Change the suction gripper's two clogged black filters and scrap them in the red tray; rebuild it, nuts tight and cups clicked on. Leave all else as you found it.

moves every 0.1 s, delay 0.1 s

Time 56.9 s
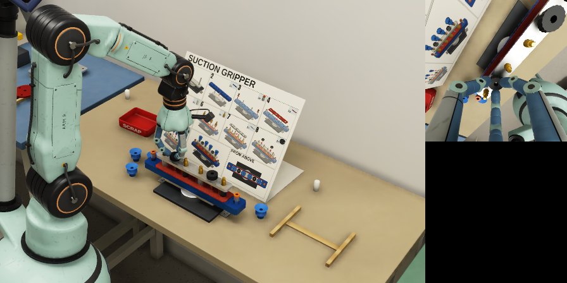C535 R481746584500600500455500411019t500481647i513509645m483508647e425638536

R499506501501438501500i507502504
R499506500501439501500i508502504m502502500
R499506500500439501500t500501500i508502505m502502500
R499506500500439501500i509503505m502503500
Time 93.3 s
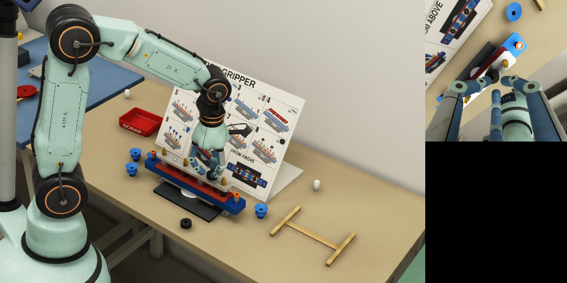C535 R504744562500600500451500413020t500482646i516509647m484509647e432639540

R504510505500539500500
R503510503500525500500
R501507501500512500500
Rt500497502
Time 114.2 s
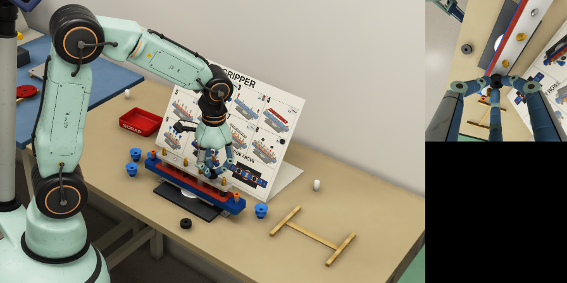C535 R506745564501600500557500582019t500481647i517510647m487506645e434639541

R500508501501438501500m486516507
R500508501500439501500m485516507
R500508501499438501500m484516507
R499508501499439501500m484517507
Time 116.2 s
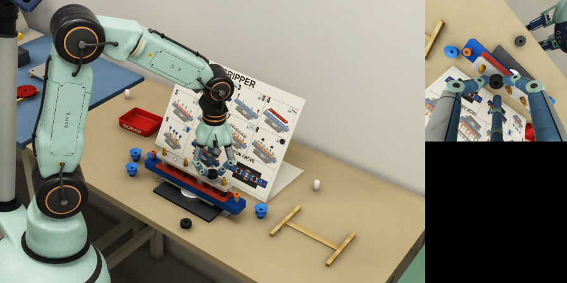C535 R506744564500600500415500553034t500478646i519511646m473517649e434640541

R500500500499559500500
R500500500499559500500
R500500500500560500500
R500500500500561500500
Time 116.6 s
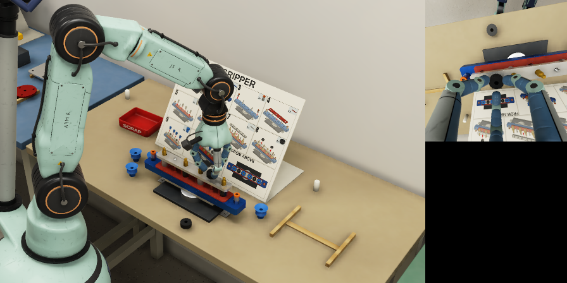C535 R506744564500600500487500599028t500478646i519511646m481512646e433639541

R500500500500559500500
R500500500500560500500
R500500500500560501500
R500500500500560501500
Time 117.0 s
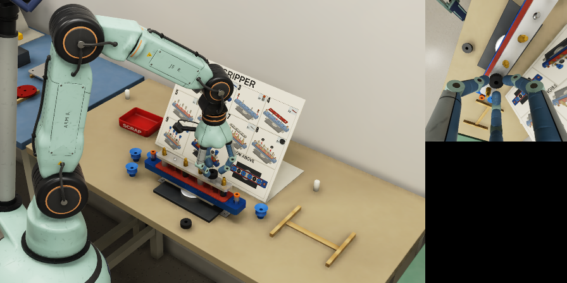C535 R506744564501600500571500571028t500478646i519511646m481512646e433639541

R501500500499560500500
R500500500499559500500
R500500500500560500500t500501499i498499499m502498499
R500500500500560500500t500512495i485491492m515491492
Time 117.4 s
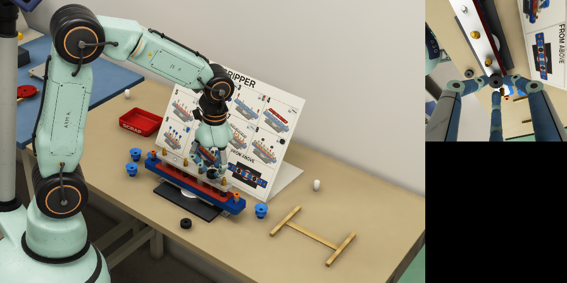C535 R506744564500600500599500489028t500478646i519511646m481512646e434639541

R500500500499560500500t500502499i497498499m503498499
R500500500499560500500t500514494i482490490m517490490
R500500500500560500500t500498502i502501502m498501502
R500500500500560500500t500510496i487493493m513493493
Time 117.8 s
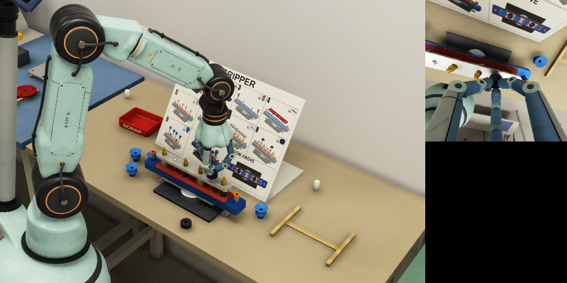C535 R506744564500600500544500410003t500488642i507504641m493504641e434639541

R500500500499560500500t500492504i510506506m491506506
R500500500499560500500
R500501500500560500500t500492504
R500502500500559500500
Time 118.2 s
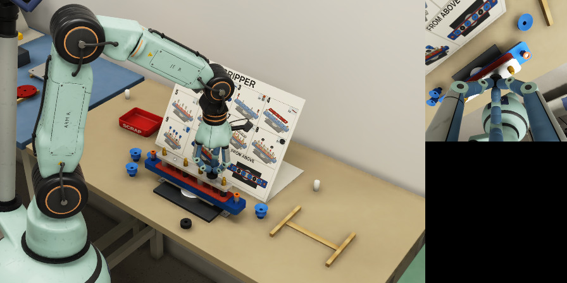C535 R506744564500600500466500406012t500484645i512507645m488507644e434639541

R500504500499550500500
R500506500499528500500
R500506500500499500500
R501506500500469500500
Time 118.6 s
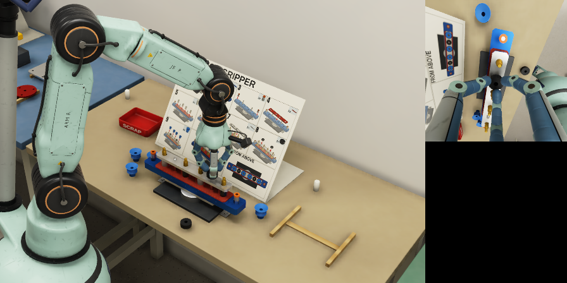C535 R506745564500600500414500448020t500481647i516509646m486510645e434640541

R501505500500448500500m497499502
R501505500500439500500m498500503
R501505500501438500500t500501500i500499500m498501503
R501505500501440499500m498503503
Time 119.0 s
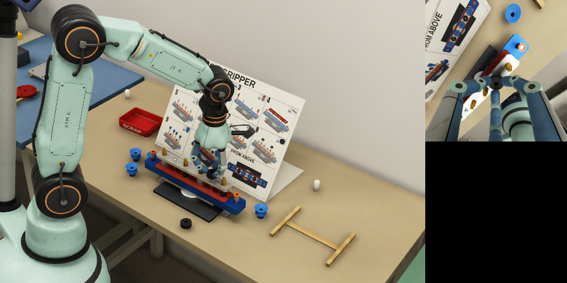C535 R506745564500600500463500407021t500481647i516510647m484507645e434640541

R501506500501439499500m498504503
R501506500500438499500i500498500
R501506500500438500500m498505504
R501506501501439500500m498506504
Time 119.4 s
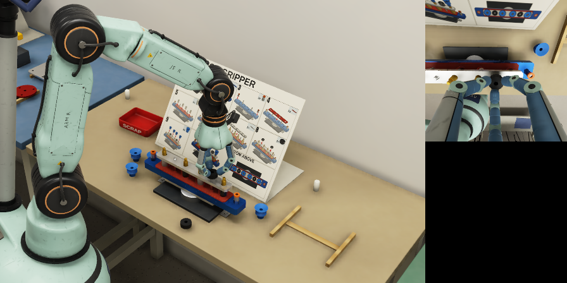C535 R506745564500600500549500413020t500481647i516510647m484506645e434640541

R501506501501440500500m498507505
R500506501501438500500m498508505
R500506501501438500500m497509504
R500507501501438500500i499499500
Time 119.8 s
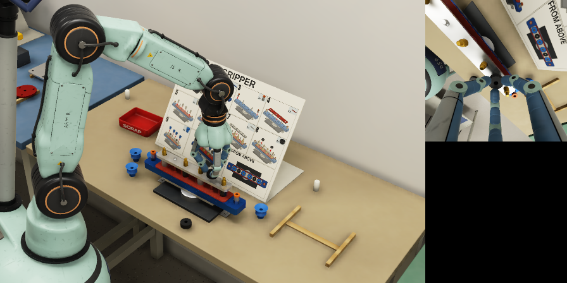C535 R506745564500600499599499484020t500481647i517509647m485506646e434640541

R500507501501439501500m496509504
R500507501501439501500i498499499m495510504
R500507501501439501500m495510504
R500507501501438501500
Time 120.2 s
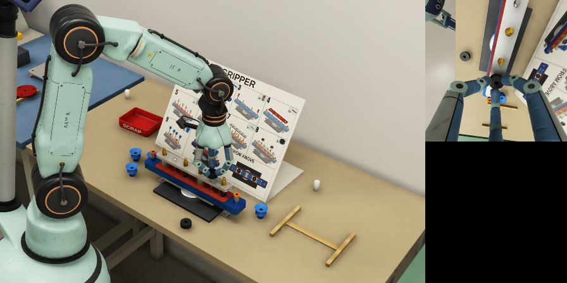C535 R506745564501600500574499567020t500482647i517509647m486507646e434639541

R500507501500439501500m494511504
R500507501500439501500
R499506500500439501500i497499499m493511505
R499506500500439501500
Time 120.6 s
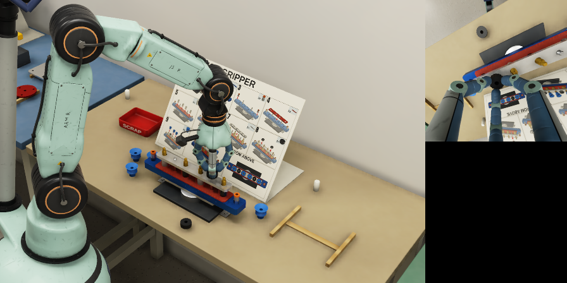C535 R506745564501600500493500600020t500482647i517509647m486508645e434640541

R499507500500439501500i497498499m492511505
R499507500500438501500
R500506500500439500500
R501504501500439500500m502495498
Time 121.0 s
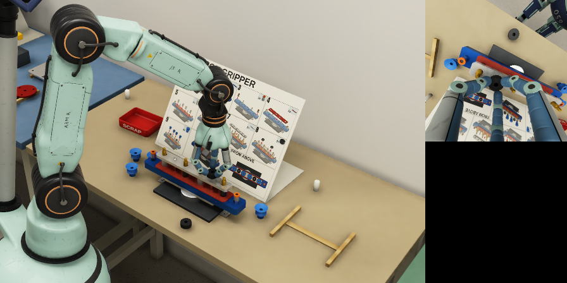C535 R506745564500600500418500557026t500481647i514510646m480517650e434640541

R501504501500449500500m505491497
R500504501500470500500i500497501m505491497
Ri501497501
Rm503497498
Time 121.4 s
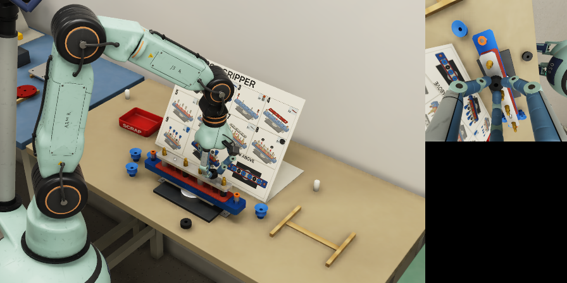C535 R506745564500600500400500492023t500481647i514510646m482512648e434640541

Rm503497498
R501502500t500493500i508500501m497500498
R501498500t500492500i509501501m496501498
R501496500500504500500t500492499i510502501m496501498
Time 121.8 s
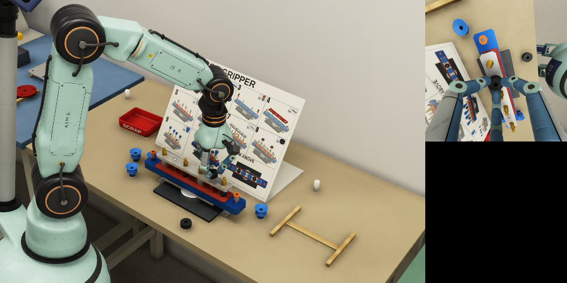C535 R506745564500600500400500491023t500480647i515509646m482511647e434640541

R500498500500516500500t500498500i505503500m497502500
R499501500500521500500t500501500i500502500m499501501
R500501501500513500500
R500502501
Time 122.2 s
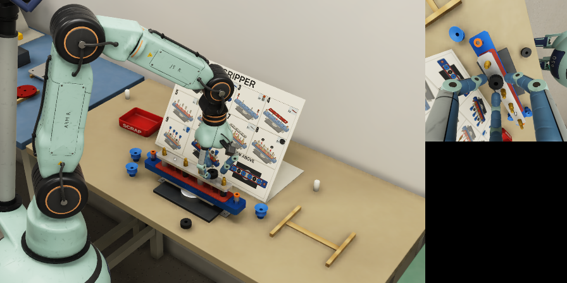C535 R506745564500600500400500510036t500474647i524512647m478512646e434640541

R500506500i499500500
R500508500
R500506500
R500503500t500505500i495498500m504498500
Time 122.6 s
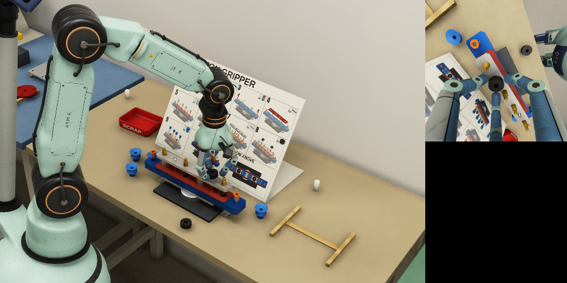C535 R506747564500600500401500513035t500475646i522512647m478512647e435640541

hold
Rt500505500i495497500m504498500
Rt500502499i497498499m502499499
Rt500505497i492495496m508496496
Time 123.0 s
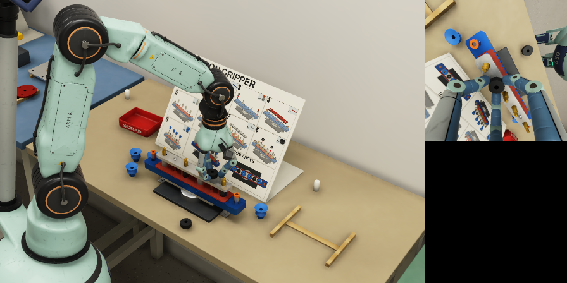C535 R506748564500600500401500513027t500479647i519511647m481511647e435640542

Rt500510495i486492492m514492493
Rt500512495i484491491m516491492
R500499500
R500498500
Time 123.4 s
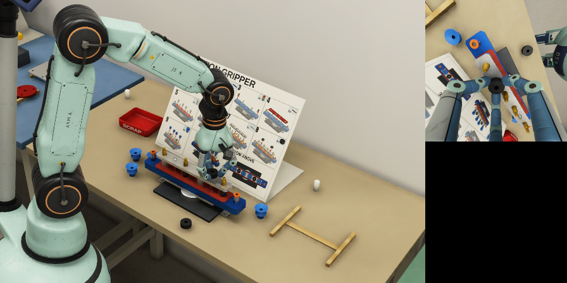C535 R506747564500600500401500513023t500480645i517510646m483509646e435640542

hold
hold
R501491498500501500500
R502482494500505500500
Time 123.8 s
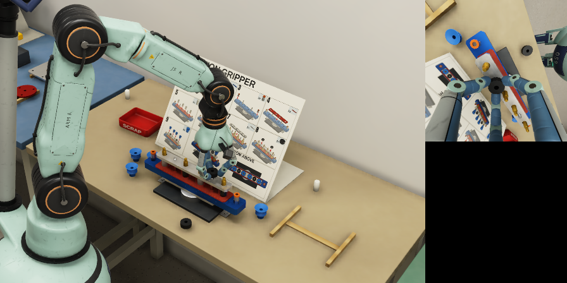C535 R506747564500600500401500513023t500481646i517510646m483509646e435640541

R508481481500515500500
R515484468500526500500
R520492458500535500500
R522502452500540500500
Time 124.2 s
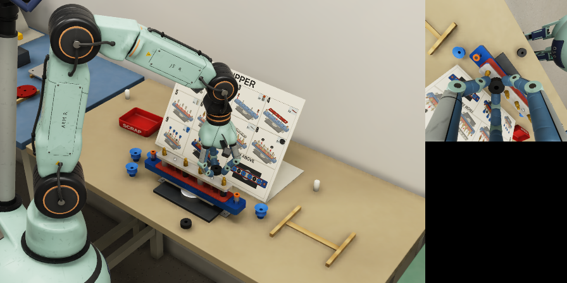C535 R509740556500600500406500534023t500481646i517510646m483509646e433639540

R521515452499539501500
R520526456499537501500
R517537464499530500500
R512546473499522499500
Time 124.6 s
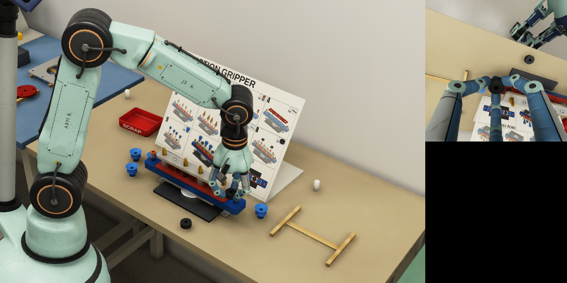C535 R518745536499600501440499580023t500481646i517510646m483509646e442641539

R507552483499514499500
R504553492499507500500
R502544497499503500500
R500530500
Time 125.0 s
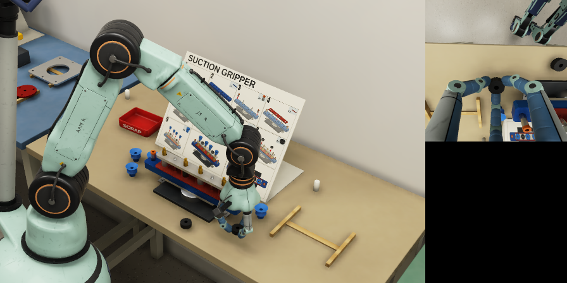C535 R522766528499600501460499592023t500481646i517510646m483509646e457647537

R499516500
hold
hold
Rt500508497i488493494m511495495
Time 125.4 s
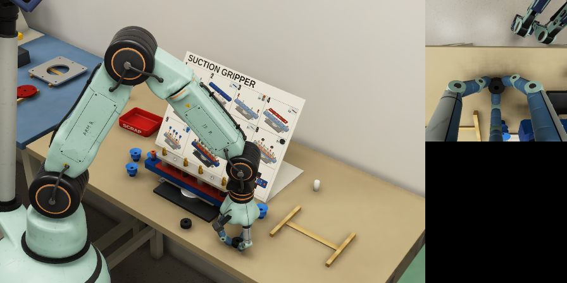C535 R522774528500600500461500592023t500481646i517510646m483509646e462649537

Rt500503499i496498498m504498498
Rt500499500i501501500m499500500
Rt500497500i503502500m497501500
Rt500496500m497502500
Ri502501500
Ri502501500
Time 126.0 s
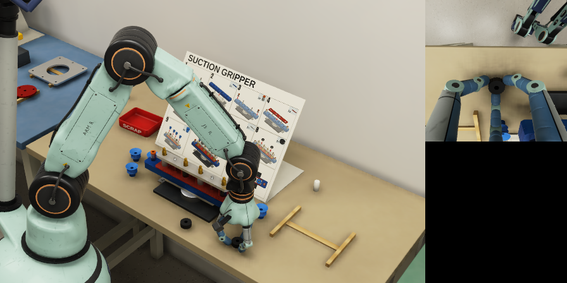C535 R522774528500600500461500592030t500477646i520512646m480511646e462649537

Rt500499500i502501500m499501500
Rt500498500
Rm499501501
Rt500499501
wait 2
R499489501t500494500i506503500m495503500
R499476502t500489500i510506501m490506500
